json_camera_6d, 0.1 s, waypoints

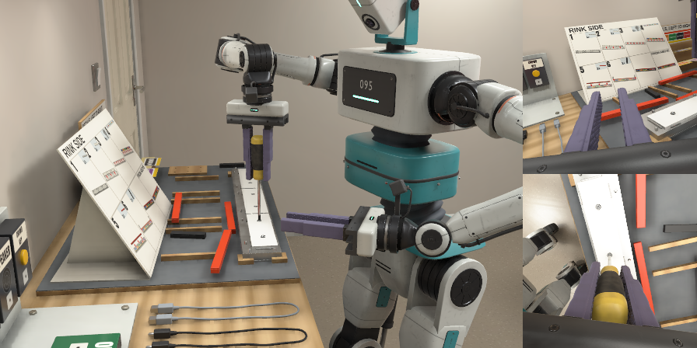R -7 1 1344, 1 96 28, -96 -7 27, 29. L 54 90 1115, -94 -8 33, 34 -27 90, 24. Base. Camera 531, -1 -96 -28
{"right": {"position": [-0.007, 0.001, 1.344], "rotation": [-0.282, 0.274, -0.920, -0.959, -0.070, 0.273], "gripper": 0.029}, "left": {"position": [0.054, 0.090, 1.115], "rotation": [-0.014, -0.960, -0.281, 0.338, -0.269, 0.902], "gripper": 0.024}, "base": [0.000, 0.000, 0.000]}

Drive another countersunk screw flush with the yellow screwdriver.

{"right": {"position": [-0.010, 0.003, 1.347], "rotation": [-0.888, 0.138, -0.439, -0.460, -0.244, 0.854], "gripper": 0.019}, "left": {"position": [0.054, 0.090, 1.116], "rotation": [-0.015, -0.961, -0.277, 0.339, -0.265, 0.903], "gripper": 0.024}, "base": [0.000, 0.000, 0.000]}
